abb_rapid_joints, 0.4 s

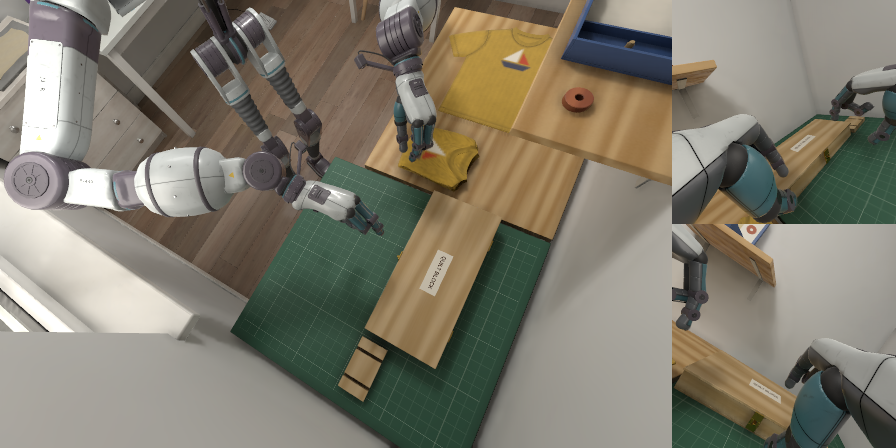R joints 76 52 -81 110 4 -39 74, 763 -118 965, 46 18 -87, 81 30 50, 49, tips 22 10 153, 21 105 155, 9 54 93. L joints 48 44 -44 117 28 -53 52, 698 90 978, 24 -35 -90, -94 15 -31, 10, tips 21 -37 154, 23 -79 155, 9 -54 93. Torso joints 525. Base. Camera 990 -231 1666, -36 9 -93, 63 76 -17
T_ROB_R: MoveAbsJ [75.6,52.0,-81.4,110.1,4.2,-38.9,74.0], vmax, fine, tool0;
T_ROB_R: g_MoveTo 49.3;
T_ROB_R: Set_thumb [21.5,10.2,153.0];
T_ROB_R: Set_index [21.1,105.4,154.7];
T_ROB_R: Set_middle [8.9,54.3,93.3];
T_ROB_L: MoveAbsJ [48.4,44.2,-44.1,117.1,27.8,-53.3,52.3], vmax, fine, tool0;
T_ROB_L: g_MoveTo 9.8;
T_ROB_L: Set_thumb [21.0,-36.7,153.7];
T_ROB_L: Set_index [23.4,-79.3,154.9];
T_ROB_L: Set_middle [8.9,-54.5,92.9];
Set_torso [525.4];
Set_base [0.0,0.0,0.0];

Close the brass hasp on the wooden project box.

Stop;
